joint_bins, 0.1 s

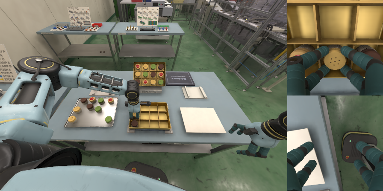R joints 92 94 -97 129 87 -86 -150, 346 -362 972, 0 0 -100, -100 -8 0, 70, tips 19 -43 131, 19 43 131, -19 43 131, -19 -43 131. L joints 96 43 -117 115 84 -67 86, 403 146 890, 0 0 -100, -97 -23 0, 18, tips 19 16 130, 19 -18 131, -19 -17 131, -19 17 131. Torso joints 732. Base. Head 15 50. Camera 128 19 1427, 62 17 -77, 26 -97 0

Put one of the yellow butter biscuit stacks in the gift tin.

128 128 128 128 128 128 128 158 128 128 128 128 128 128 128 128 128 128 128 128 128 128 128 128 128 128 128 8 129 133 130 128 120 132 128 120 132 128 137 132 128 128 128 128 128 128
